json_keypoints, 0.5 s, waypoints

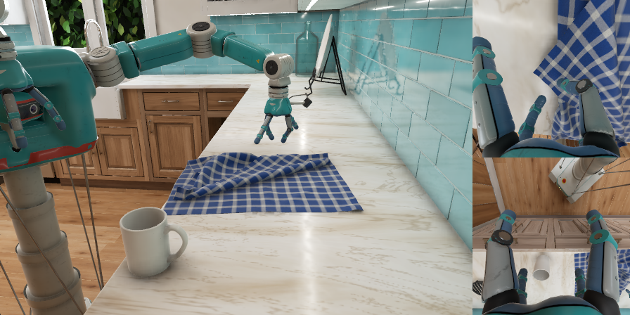R 419 1 233, 0 0 -100, 0 100 0, 126, tips 0 -73 123, 72 0 123, 0 72 123, -72 0 123. L 382 665 71, 0 -1 -100, 99 17 0, 28, tips 0 21 124, 96 0 109, 0 -21 123, -96 0 109. Camera 1141 -23 401, -77 53 -36, 58 81 -3
{"right": {"points": [418.8, 1.0, 352.7, 418.6, -72.0, 232.7, 418.5, 74.1, 232.7], "thumb": [0.0, -72.5, 123.2], "index": [72.4, 0.0, 123.3], "middle": [0.0, 72.4, 123.3], "ring": [-72.4, 0.0, 123.3]}, "left": {"points": [382.4, 665.7, 191.4, 406.0, 669.1, 71.3, 358.2, 661.0, 71.5], "thumb": [0.0, 20.9, 123.6], "index": [96.0, 0.0, 108.6], "middle": [0.0, -21.0, 123.4], "ring": [-96.3, 0.0, 108.5]}}

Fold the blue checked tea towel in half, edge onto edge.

{"right": {"points": [418.8, 0.8, 352.6, 418.7, -72.2, 232.6, 418.7, 73.9, 232.6]}, "left": {"points": [382.8, 691.6, 134.8, 405.8, 696.5, 14.6, 358.5, 685.8, 14.9], "index": [96.2, 0.0, 108.7], "middle": [0.0, -20.9, 123.4], "ring": [-96.3, 0.0, 108.7]}}
